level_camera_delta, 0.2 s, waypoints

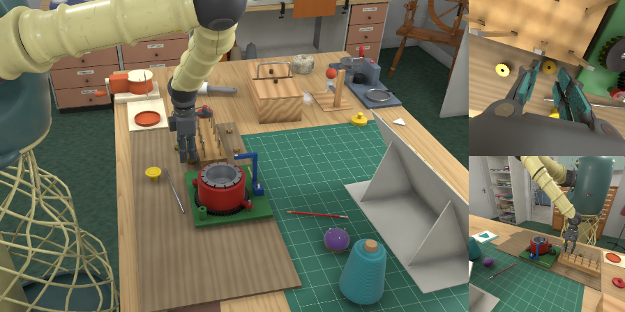R -145 865 1220, 0 100 0, 21 0 -98, 35. Base. Camera 919, 0 58 81, 100 0 0

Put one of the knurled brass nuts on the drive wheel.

R498504499 B500500500
